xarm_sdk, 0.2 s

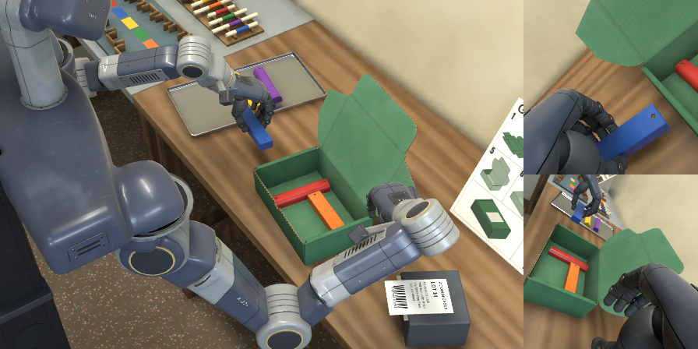R 492 -248 184, 10 24 -97, 36 90 26, 39, tips 15 20 124, 21 74 125, 4 74 126, -13 75 122, -27 77 110. L 496 188 110, 0 0 -100, -98 18 0, 25, tips 15 -28 124, 21 -68 125, 4 -68 125, -13 -68 122, -27 -65 109. Base. Camera -173 -942 1259, 37 61 -70, 84 -55 -3
right.set_servo_cartesian([492.2, -247.7, 183.6, 165.2, 0.3, 158.3])
right.set_gripper_position(350)
right.move_thumb(14.9, 19.6, 124.0)
right.move_index(21.4, 73.9, 125.1)
right.move_middle(3.6, 74.4, 125.6)
right.move_ring(-12.8, 74.8, 121.5)
right.move_little(-27.3, 76.8, 109.5)
left.set_servo_cartesian([496.2, 187.5, 110.1, 179.9, 0.2, -100.2])
left.set_gripper_position(219)
left.move_thumb(15.2, -28.2, 123.8)
left.move_index(20.9, -67.8, 125.2)
left.move_middle(4.4, -68.0, 124.8)
left.move_ring(-12.6, -67.8, 121.6)
left.move_little(-27.4, -65.4, 109.0)
base.move(0.0, 0.0, 0.0)

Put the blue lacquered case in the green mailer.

right.set_servo_cartesian([492.1, -247.7, 183.5, 165.2, 0.2, 158.3])
right.set_gripper_position(349)
right.move_thumb(15.0, 19.4, 124.0)
right.move_index(21.4, 73.5, 125.5)
right.move_middle(3.6, 74.5, 125.6)
left.set_servo_cartesian([489.7, 150.0, 109.5, 179.8, 0.1, -100.2])
left.set_gripper_position(90)
left.move_thumb(15.9, -48.4, 117.0)
left.move_index(20.5, -56.0, 122.4)
left.move_middle(4.8, -62.1, 122.9)
left.move_ring(-11.8, -64.5, 120.6)
left.move_little(-27.5, -65.7, 109.4)
base.move(0.2, 0.0, 0.0)
